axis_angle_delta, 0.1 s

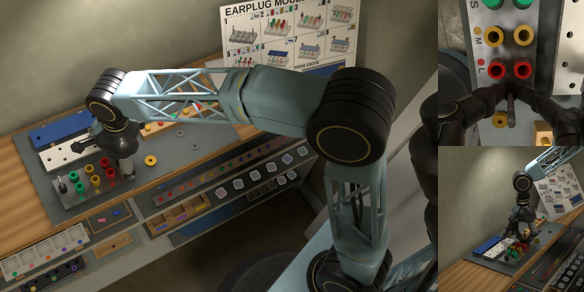R 643 178 59, 2 -1 -100, 94 -35 2, 12, tips 0 -19 175, 30 102 174, 0 16 177, -30 94 176. Camera 187 508 1108, 26 -44 -86, -74 -66 12

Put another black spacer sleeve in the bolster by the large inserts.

position: 0.0 0.0 0.0; gripper: 0.9; index: 0.0 0.1 0.0; middle: 0.0 0.0 0.0; ring: 0.0 0.0 0.0
